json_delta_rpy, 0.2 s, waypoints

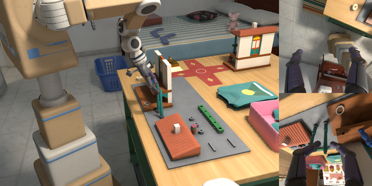R 393 -280 911, 32 -28 -90, 66 75 0, 25, tips 0 -21 146, 0 21 147. L 357 309 1109, 0 0 -100, 0 -100 0, 126, tips 0 75 146, 0 -74 147. Base. Camera -229 -1121 1457, 47 75 -47, 82 -56 -7

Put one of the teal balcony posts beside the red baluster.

{"right": {"grip": 0.13, "thumb": {"thumb_x": 0.0, "thumb_y": 4.0, "thumb_z": 0.0}, "index": {"index_x": 0.0, "index_y": -5.0, "index_z": 0.0}}, "left": {"position": {"x": 0.1, "y": 0.0, "z": 0.0}, "rotation": {"roll": 0.0, "pitch": -0.1, "yaw": 0.0}}, "base": {"forward": 0.1, "left": 0.2, "turn_left": 0.0}}
